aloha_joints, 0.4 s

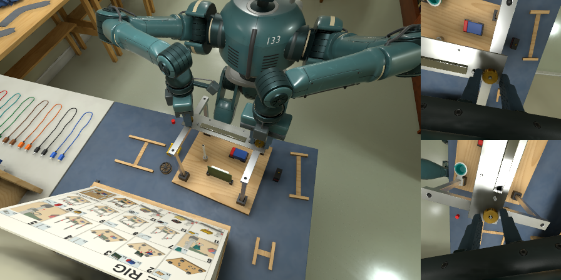R joints 119 34 -95 101 -65 96 -47, 421 -122 261, 1 0 -100, 92 40 1, 31. L joints 129 27 -111 94 -56 87 55, 442 102 260, 0 1 -100, 9 100 1, 31. Torso joints 345. Base. Camera 775 105 805, -47 -22 -86, -32 94 -6
[2.256, 0.466, -1.944, 1.647, -0.981, 1.516, 0.954, 0.28, 2.076, 0.599, -1.664, 1.759, -1.137, 1.679, -0.817, 0.28, 0.345, 0.000, 0.000, 0.000]

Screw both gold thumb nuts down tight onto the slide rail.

[2.358, 0.418, -2.088, 1.644, -0.879, 1.432, 1.792, 0.28, 1.988, 0.604, -1.559, 1.757, -1.185, 1.743, -1.703, 0.28, 0.345, 0.000, 0.000, 0.000]
